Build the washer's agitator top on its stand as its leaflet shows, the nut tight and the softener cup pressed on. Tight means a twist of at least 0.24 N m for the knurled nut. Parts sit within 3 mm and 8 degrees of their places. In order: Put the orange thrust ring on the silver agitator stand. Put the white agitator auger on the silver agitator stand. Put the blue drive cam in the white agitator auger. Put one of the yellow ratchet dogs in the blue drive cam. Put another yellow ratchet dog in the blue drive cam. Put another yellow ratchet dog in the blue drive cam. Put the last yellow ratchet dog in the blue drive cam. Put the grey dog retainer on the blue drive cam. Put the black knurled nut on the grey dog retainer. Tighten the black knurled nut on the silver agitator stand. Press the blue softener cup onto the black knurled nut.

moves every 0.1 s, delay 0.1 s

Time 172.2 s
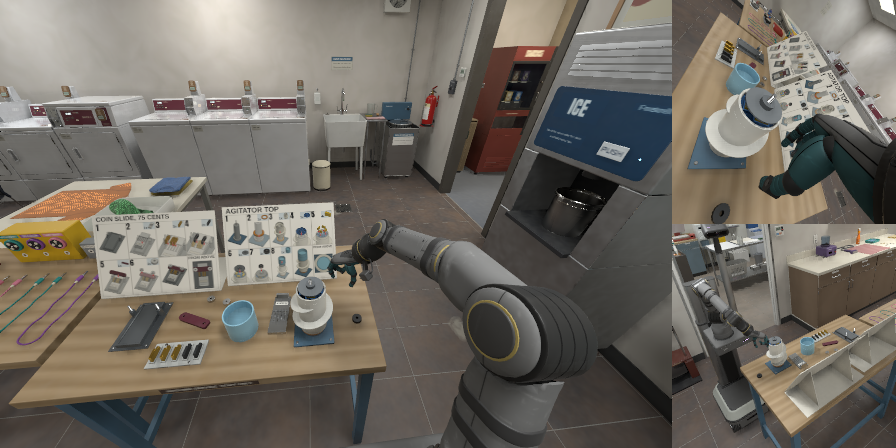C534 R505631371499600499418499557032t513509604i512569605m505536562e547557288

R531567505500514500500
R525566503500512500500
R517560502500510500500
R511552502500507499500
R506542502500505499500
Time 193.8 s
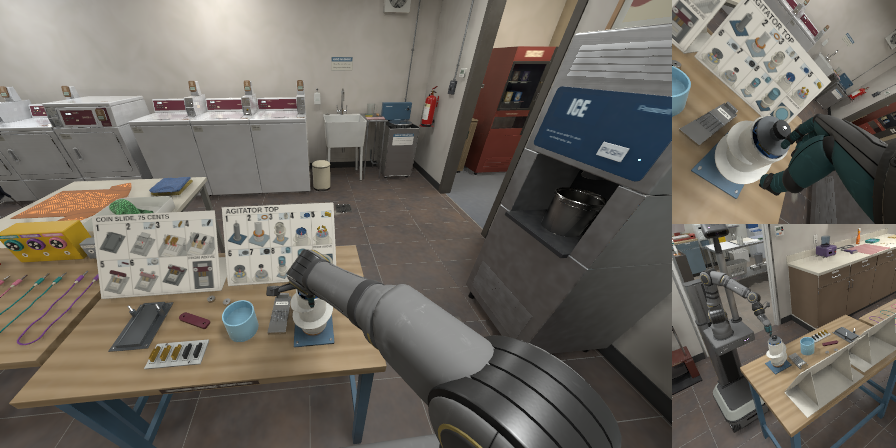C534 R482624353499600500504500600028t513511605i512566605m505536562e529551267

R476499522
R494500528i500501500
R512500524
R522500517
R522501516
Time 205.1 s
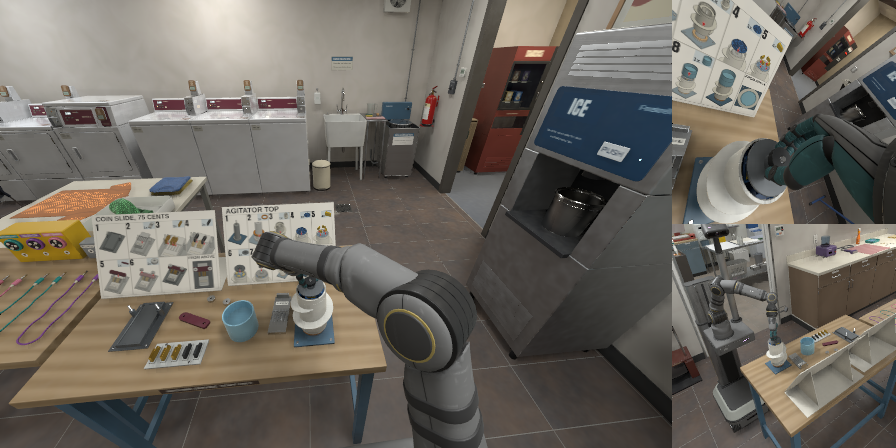C534 R480626367499600502562500578024t512520605i518556605m503558605e524559293

Rt501499500i500502500m500502500
Rt501499500i500502500m500502500
Rt501496500i500504500m500504500
Rt500490500i499510500m500509500
Rt500487500i499516500m501514500
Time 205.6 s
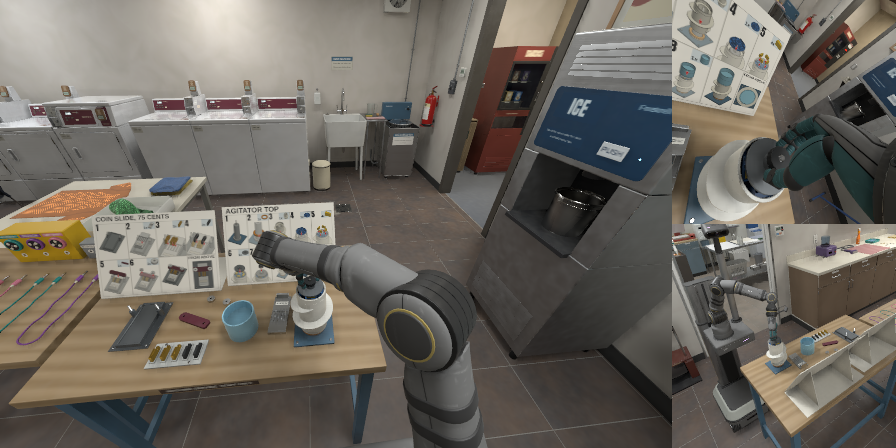C534 R480625367498600501563501577033t513516605i519561605m502562605e524559293

Rt500485500i499518500m501517500
Rt500484500i500517500m501518500
Rt500483498i500516498m500518499
Rt500483495i500516494m500518495
Rt500485493i500514493m500515493
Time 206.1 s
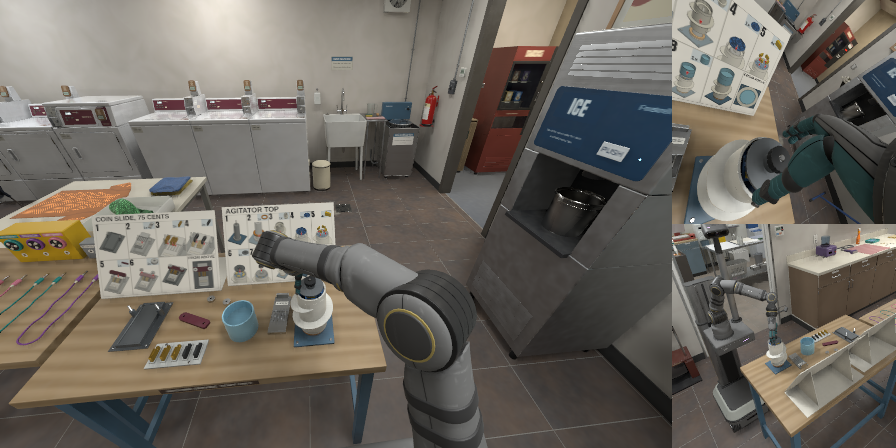C534 R480625367498600501563501577081t512493604i518588605m503588605e524559293

Ri500509495m500508496
Rt500494497
Rm500501500
hold
R501499501
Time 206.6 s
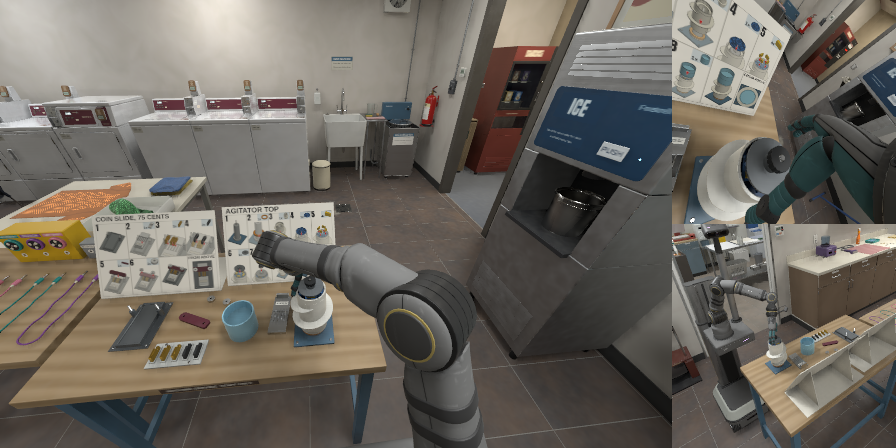C534 R480625367498600501563501577081t512480598i518599599m503599600e524559293

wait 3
R501499500
R501494500
R501488500
R501480500
R500474500
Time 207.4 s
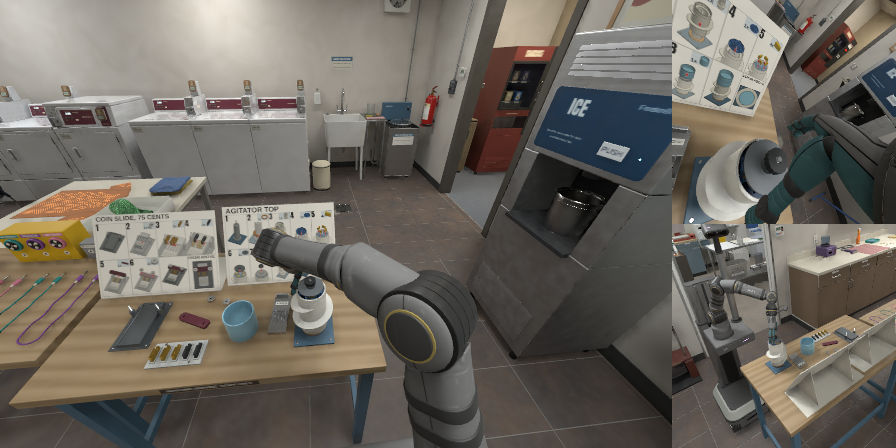C534 R480623367498600501563501577081t512480598i518599599m503599600e524559293

R494470500500495500500
R485469500500490500500
R471476500500483500500
R457486500500478500500
R446499500500475500500
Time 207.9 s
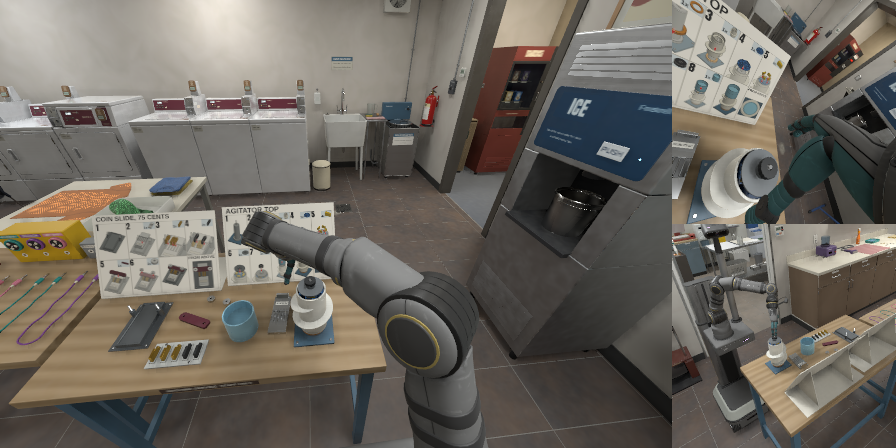C534 R474613367498600500554501584081t512480598i518599599m503599600e524559292

R438509500500474500500
R434518499500474500500
R433525498500474500500
R434532498500474500500
R436538499501475501500e472530522
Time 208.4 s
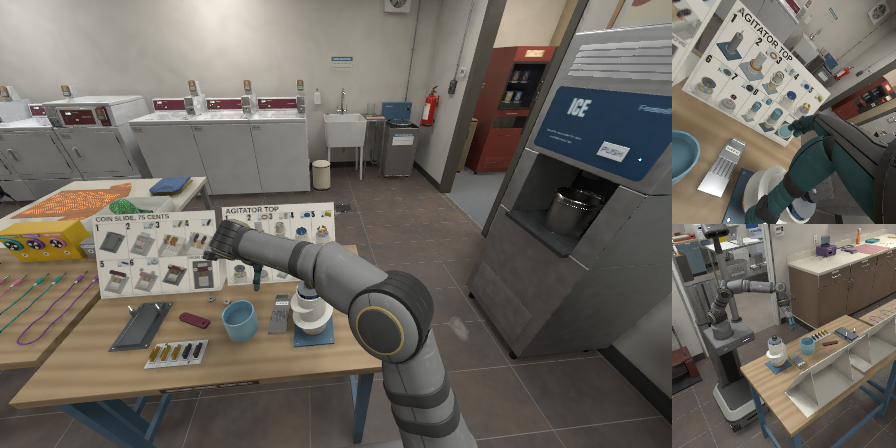C534 R450618366499600499523501597081t512480598i518599599m503599600e516564298

R440544500501476501500e473532521
R445548501500477501500
R455549500500480501500
R466547499500483501500
R477541499501487501500
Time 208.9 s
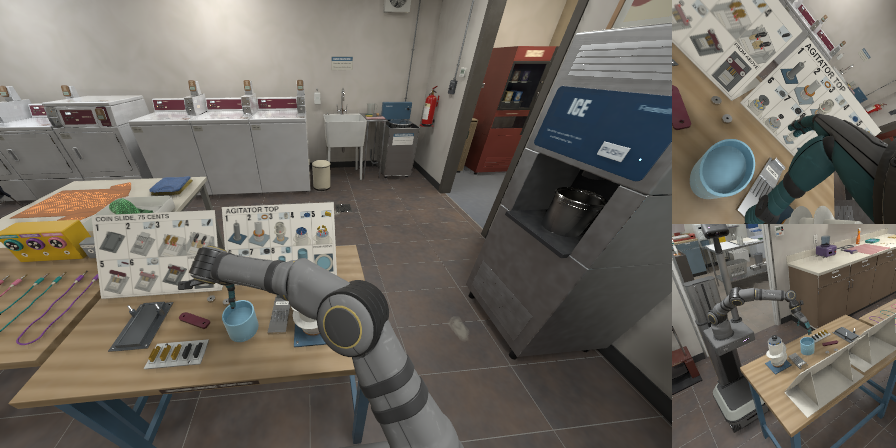C534 R429635366499600499492501600081t512480598i518599599m503599600e505576306

R486533499500490501500
R493522500
hold
hold
R501501500
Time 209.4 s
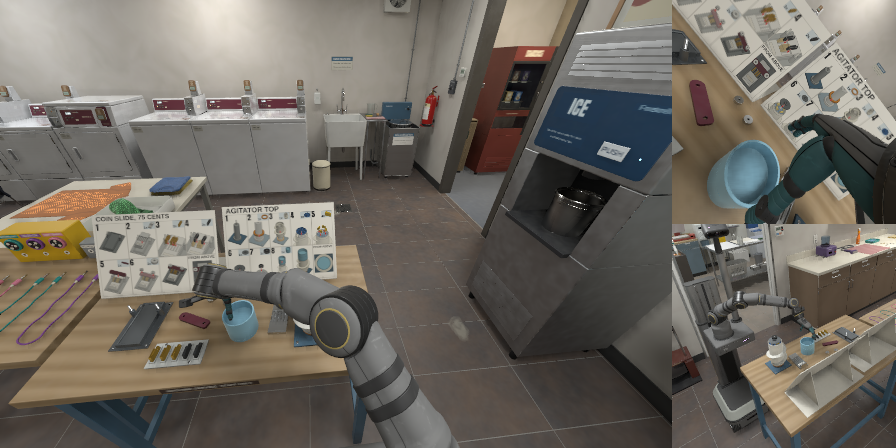C534 R424645366499600499482501598081t512480598i518599599m503599600e502582308

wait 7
R502499500
hold
hold
hold
hold
R501507500501499500500
R500515500
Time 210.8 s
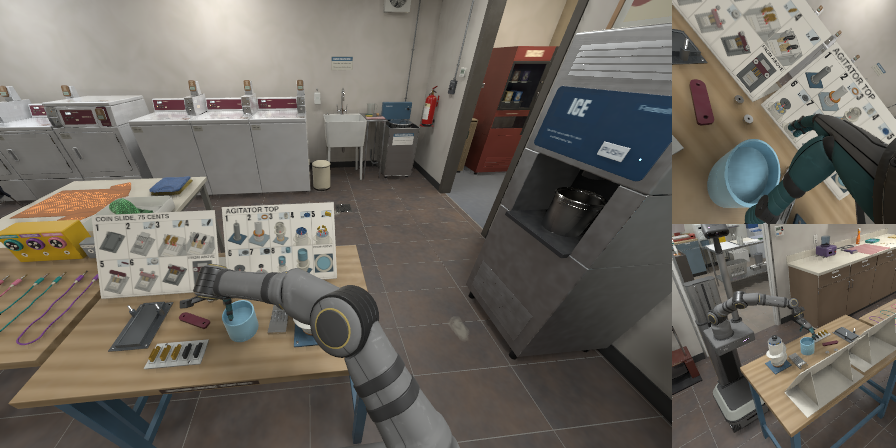C534 R424646366499600499482501598081t512480598i518599599m503599600e502582308

R499523500
R498526500
R499527500
R499525500
R500521499
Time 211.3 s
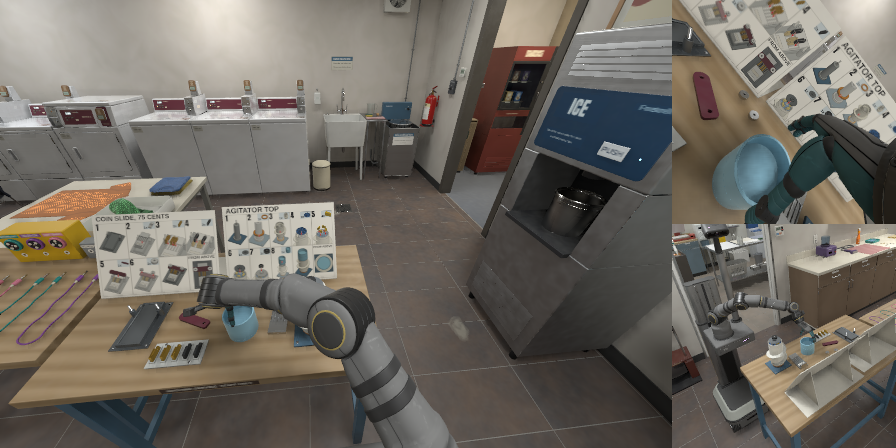C534 R423653366499600500481500598081t512480598i518599599m503599600e501584309

R500518499500500500500
hold
R501506500
hold
hold
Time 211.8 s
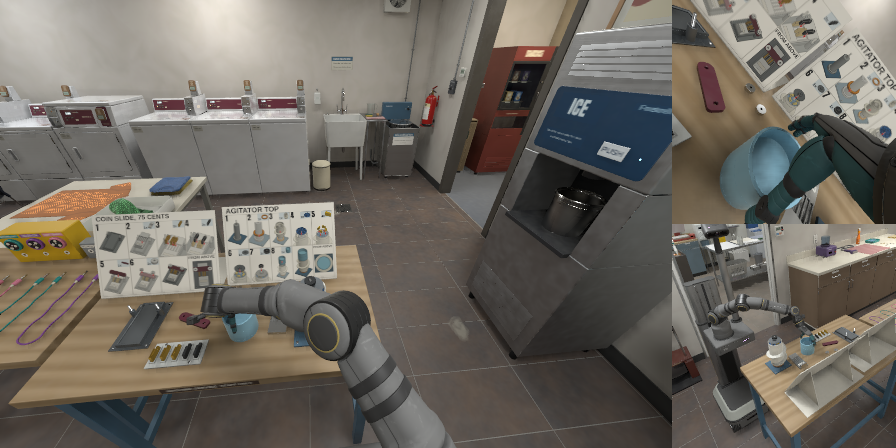C534 R423660366499600500481500598081t512480598i518599599m503599600e499587309

hold
hold
Rt500506503i500494504m500494503
hold
Ri500492504m500495503
Rt500501501i500494503m500495503
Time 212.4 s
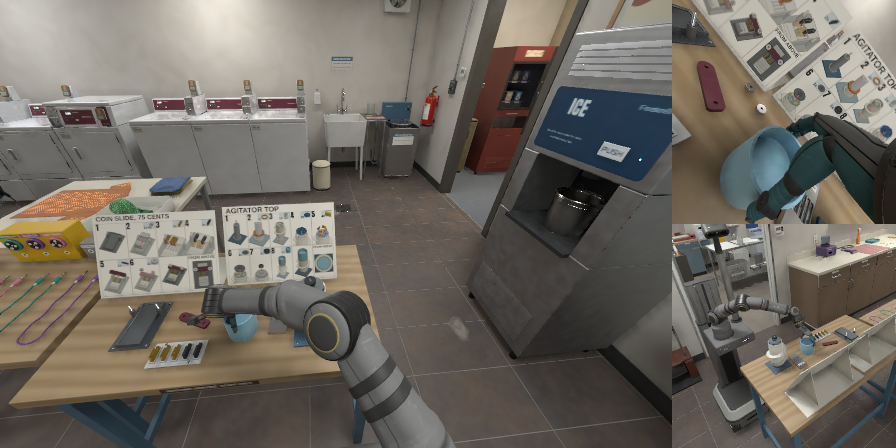C534 R423660366499600500481500598081t513484601i518594602m503594603e499587309

Rt500501500
Rt500502500i500499500m500500499
Rt500510503i500494502m500499500
Rt500518504i499489503m500496500
Rt501525504i499484504m500492501
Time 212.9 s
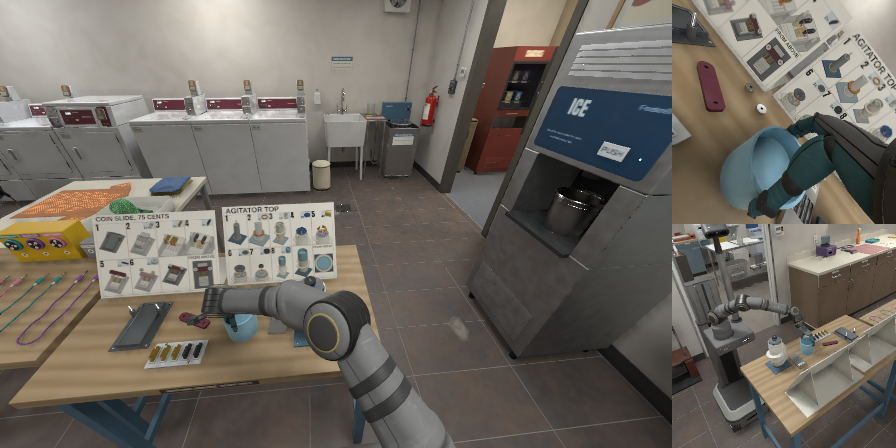C534 R423660366499600500481500598081t512488602i518589604m503591604e499587309

Ri499484503
Rt501524504i499480505m500492502
Rt501519504i499485504m500493502
Rt501517503i499487503m500495501
Rt501514503i499488503m501497500
Rt500510503i500491503m501499500
Rt500507502i500494502
Rt500505502i499495502m500500501
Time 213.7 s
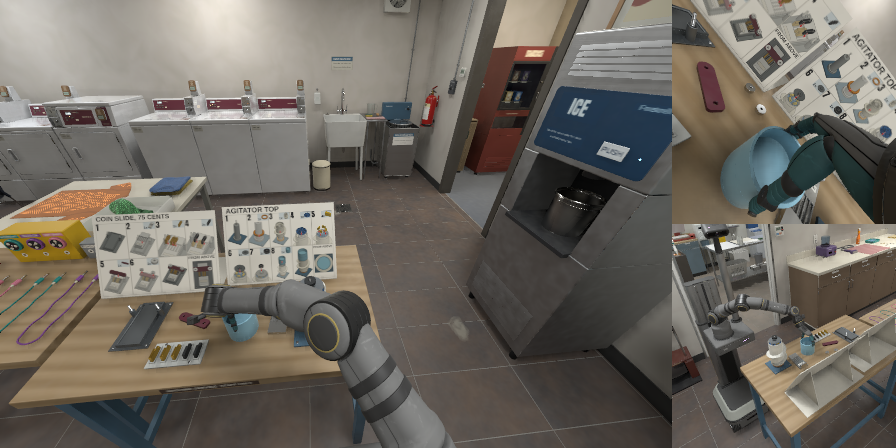C534 R423660366499600500481500598081t512488602i518590604m504589605e499587310

Rt501511503i499490503m500498501
Rt501520504i499484504m500495501
Rt501526504i499480504m500493500
Rt501526504
hold
Ri499482504
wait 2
R501498499
R501494499
R501489499
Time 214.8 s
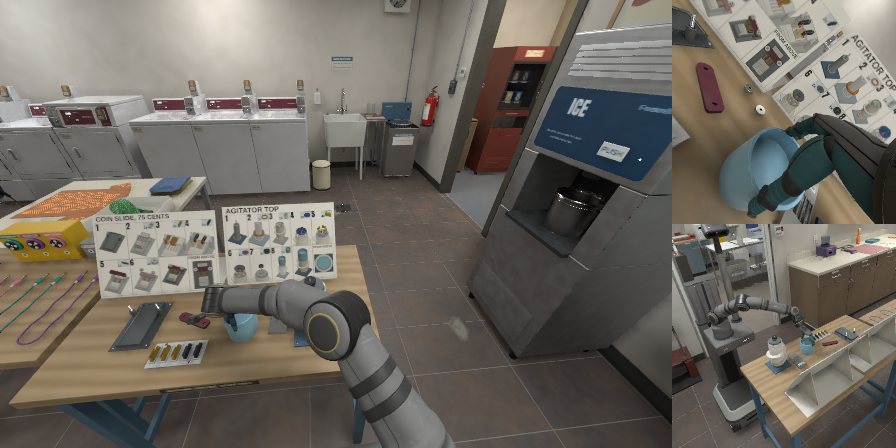C534 R423660366499600500481500598081t513487602i518588604m503587605e499586309

R501486500
hold
R501492500
R501496500
hold
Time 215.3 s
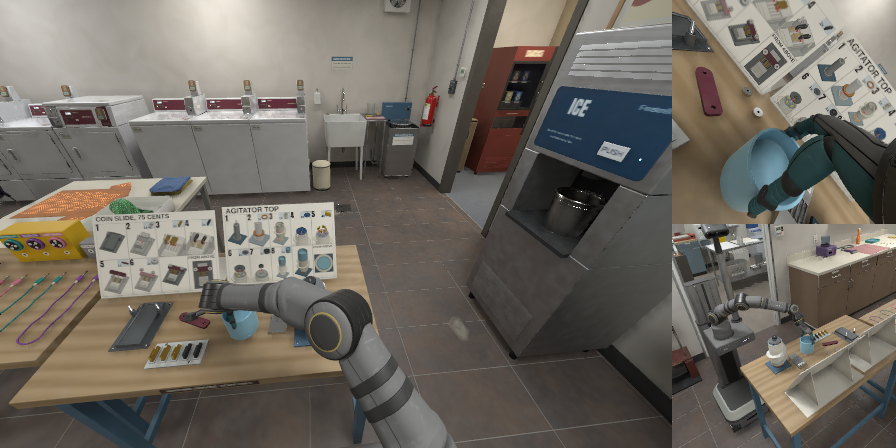C534 R423656365499600500481500598081t512487602i518588605m503587605e500585309

hold
hold
R501489501
R501479501e504496500
R504464501500502500500e507490498
R508453501500504500500
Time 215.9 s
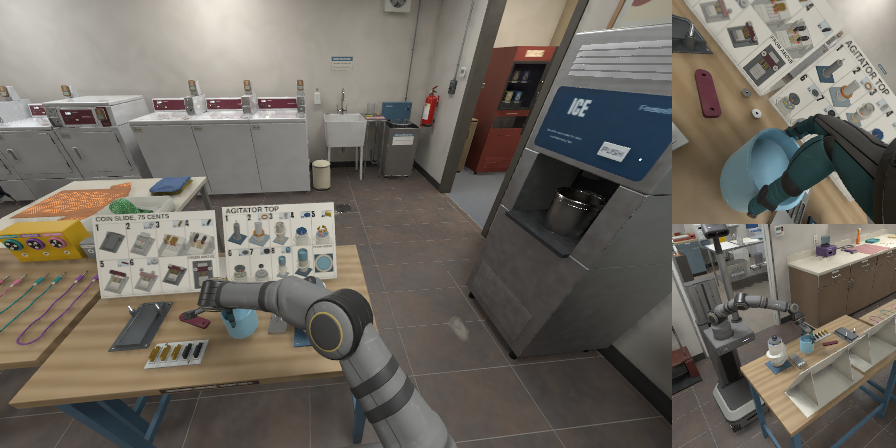C534 R423654365499600500481500598081t512487602i518588605m503587605e500584309

R515441501500507500500
R522434501500509500500
R531431502500511501500
R539432502500512501500
R546435503500513501500
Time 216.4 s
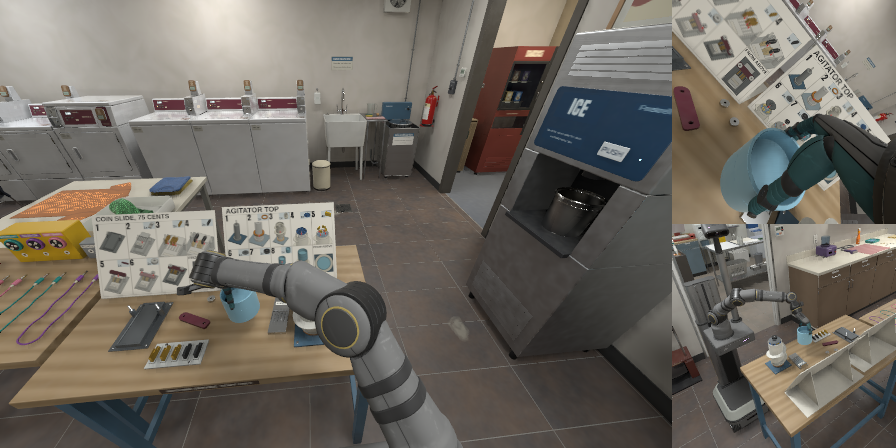C534 R428633366499600500489500599081t513487602i518588605m503587605e505576306

R552439502500514500500
R557445502500515500500e532472482
R561450501500516501500e533473479
R566455502500516501500
R569459502500517501500
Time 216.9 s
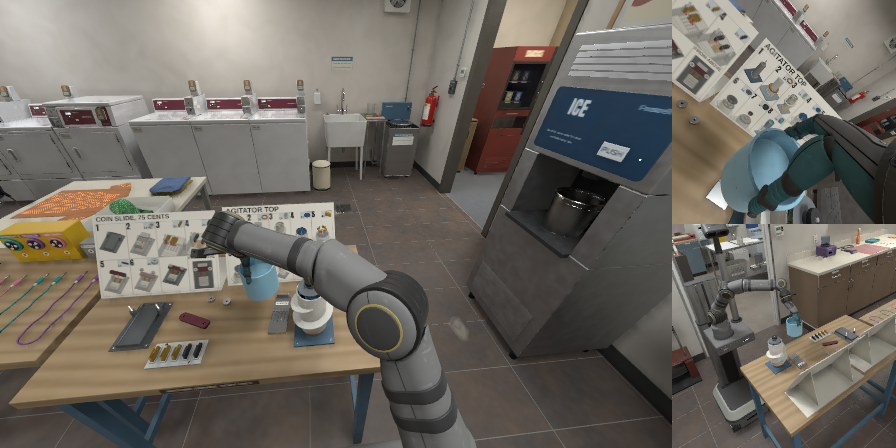C534 R448610367497600501508499600081t513487602i518588605m503587605e517564299

R571465502500518500500
R569474502500519500500
R559490502500519500500
R546507502500517501500
R528522501
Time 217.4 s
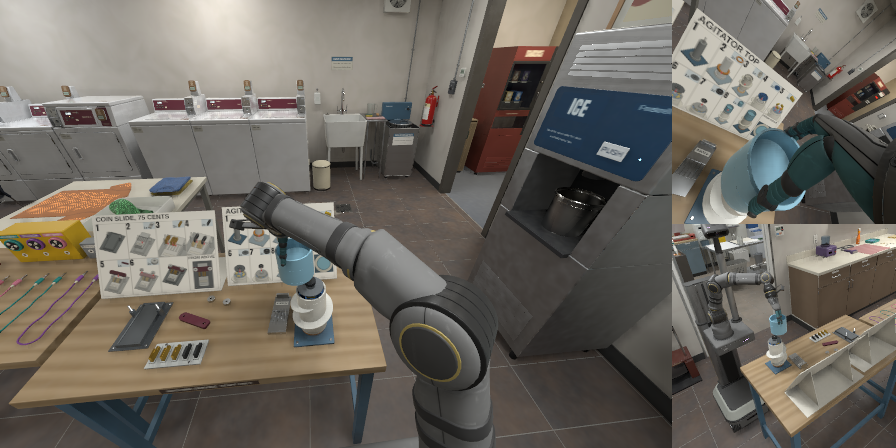C534 R473597368496600502531499595081t513487602i519588605m503587605e527556287

R516530500
R507530499
R503526499
R502517500
R501509500i497482504m501495501
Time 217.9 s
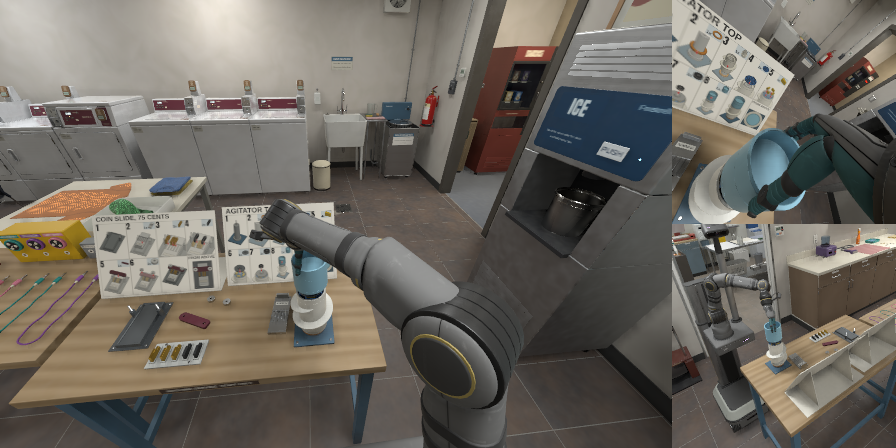C534 R480607368496600502540499592081t513487602i519588605m503587605e528555284

hold
hold
hold
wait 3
R500501501
R500503501499501499500
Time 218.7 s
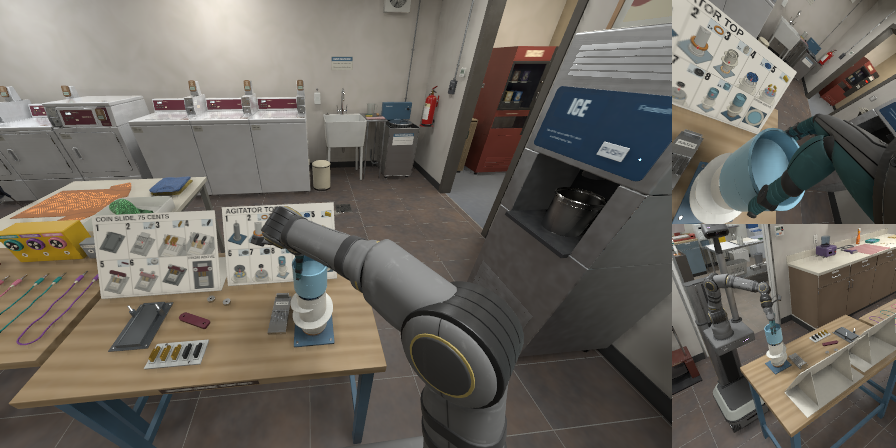C534 R480609367496600502540499592081t513487602i517587605m503587606e528555284

R499505500
R499506500499501498500
R499506500
R500506500
R500506500499500499500
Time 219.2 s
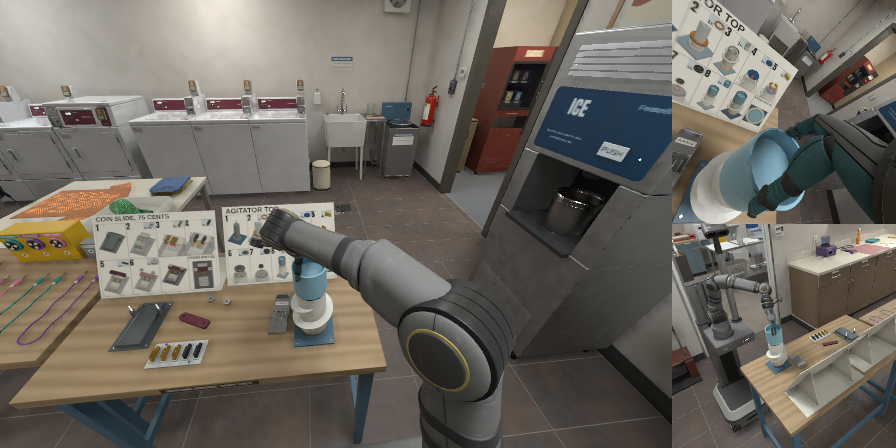C534 R480611367497600502541500591081t513487602i517587605m503587606e528555286

R500506500
R500506500
R501505500
R501505500
R502505500
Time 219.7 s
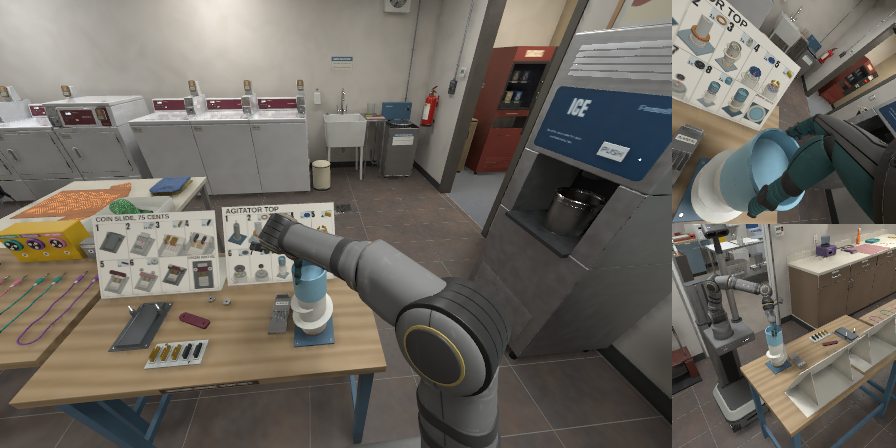C534 R479614367498600501541500591081t513487602i517587605m503587606e527556287

R502505500
R501506500
R501507500
R501508501t500526504i500482504m501495500
R501509501
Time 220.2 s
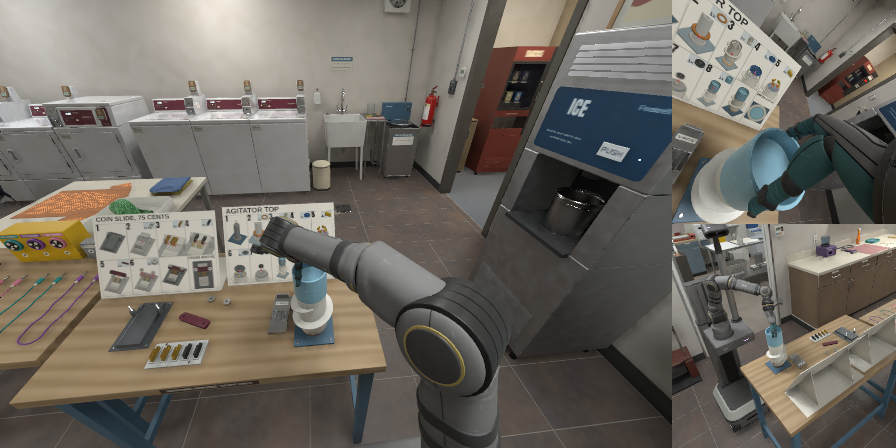C534 R479615367498600501541499591081t513487602i517588605m503587606e527556287

R501511501
R501500501
Rt501528504i499483504m500494501
hold
hold
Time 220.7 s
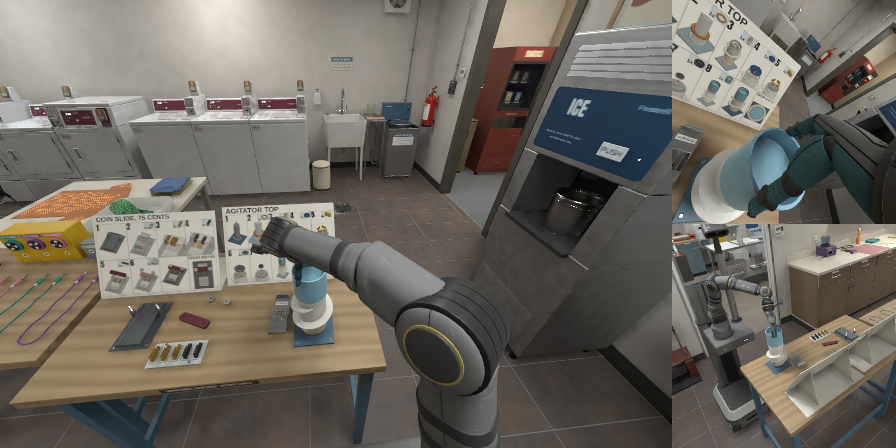C534 R479615368498600501541500591081t513488602i518588605m503587605e527556287

hold
hold
R501498500
R501496500
hold
R501496500
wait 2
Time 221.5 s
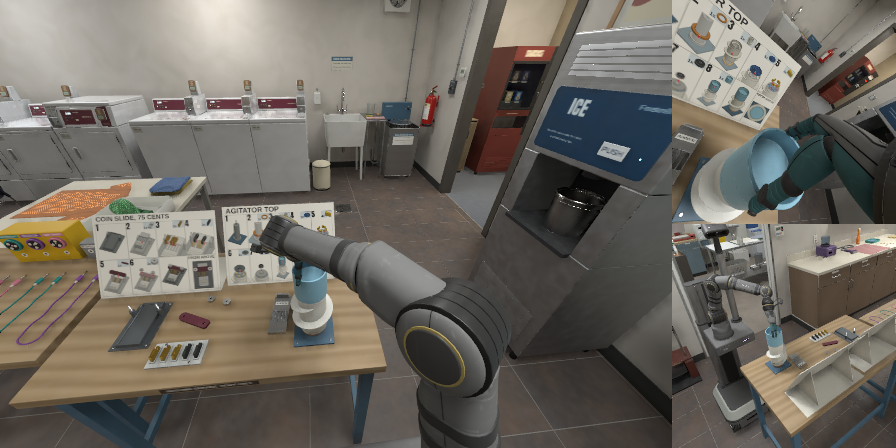C534 R479615367498600501541500591081t513488603i518588605m503588605e527556286

Rt500526504
hold
hold
R501499500
R501500500
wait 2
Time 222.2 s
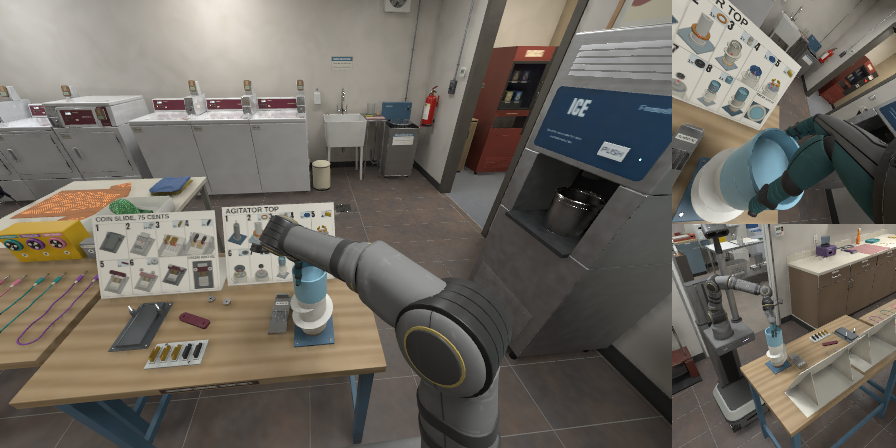C534 R479615367498600501541500591081t512488603i518588605m503588606e527556286

hold
Rt500513503i499491502m501497500
Rt500501500i500501500m500500501
Rt500499500m500501500
R501499500t500499500i500502500m500502500
Rt500499500i500502499m500503499
Rt500498499i500503498m500503498
Rt500493496i500508496m500508495
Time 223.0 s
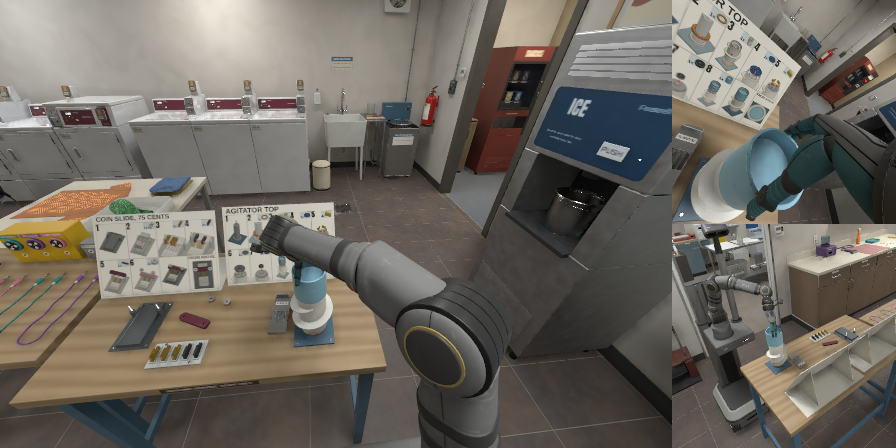C534 R479614367498600501541500591081t513485602i518590604m503590605e527556286

Rt499495497i500506497m500506497
Rt500498498m500504498
Rt500502500
R501497501i499500500
R501491501
R501484501
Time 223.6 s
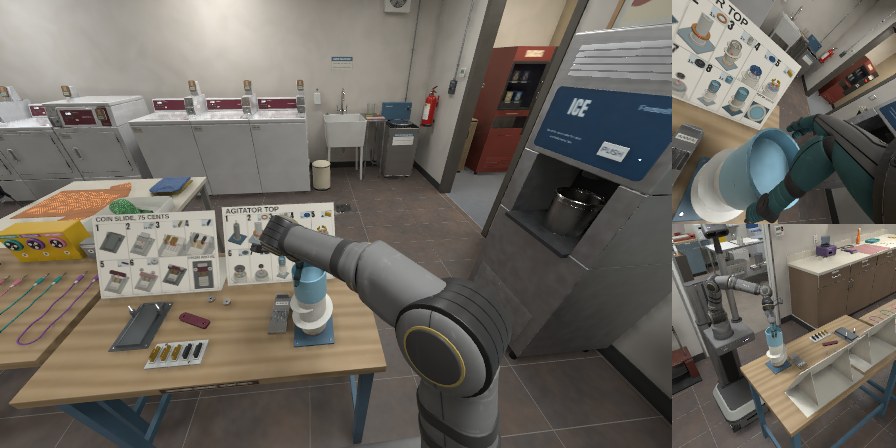C534 R479615367498600501541500591081t513483599i518596601m503596602e527556287

R501476501
R504469495
R509465483
R515465472
R519469464
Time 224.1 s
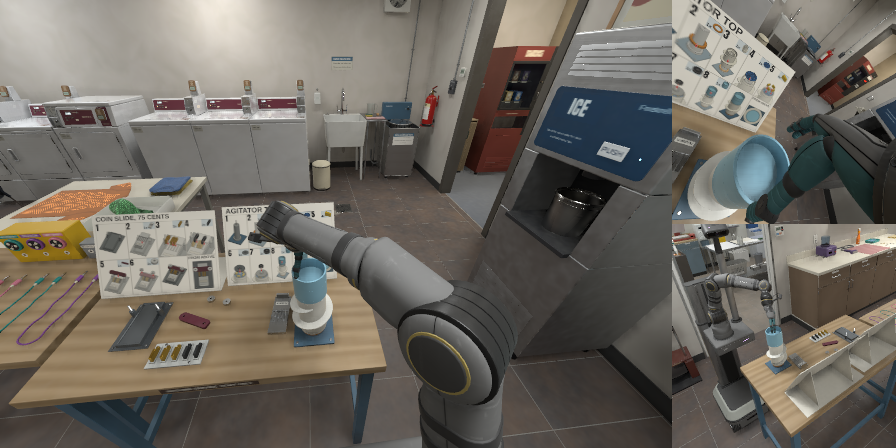C534 R480606366498600501541500591081t513483599i517596601m503596602e528555284

R520476465
R518482470
R513488478
hold
R504497495500500500500
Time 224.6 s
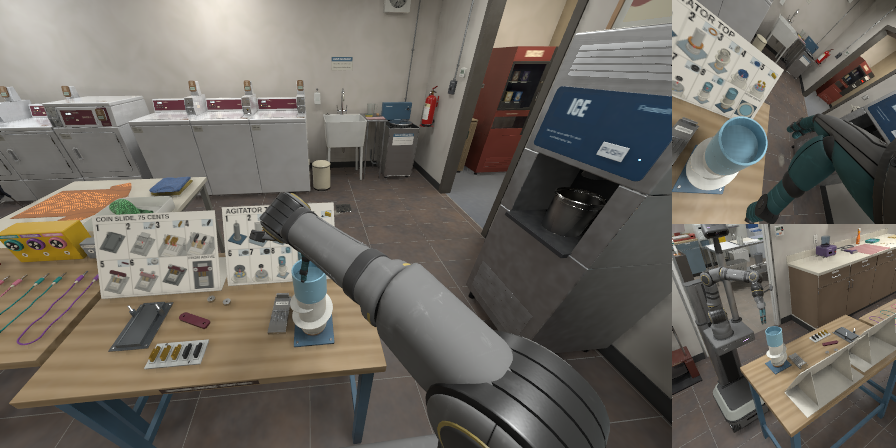C534 R487596354498600501541500591081t513483599i517596601m503596602e529551267

R502499499
hold
hold
hold
hold
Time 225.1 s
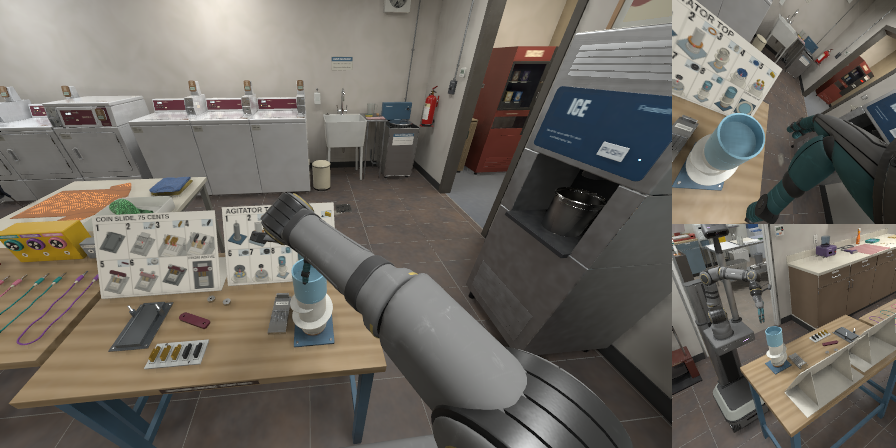C534 R487596352498600501541500591081t513483599i517596601m503596602e529551264

hold
hold
hold
hold
hold
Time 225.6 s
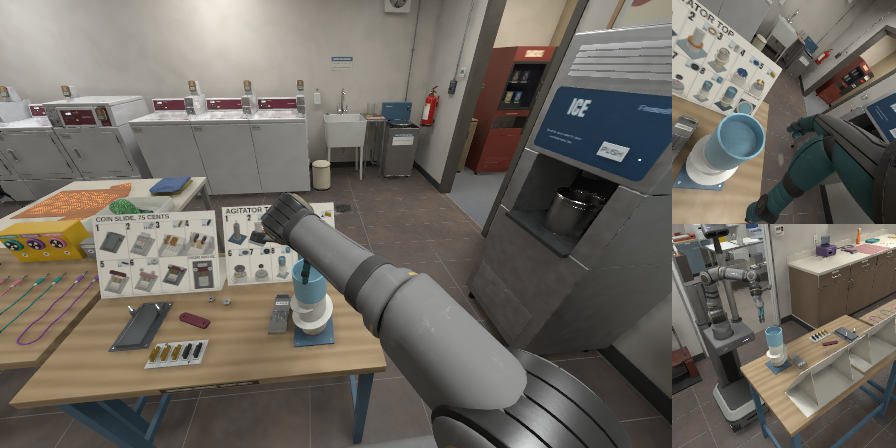C534 R487596352498600501541500591081t513483599i517596601m503596602e529551264

done
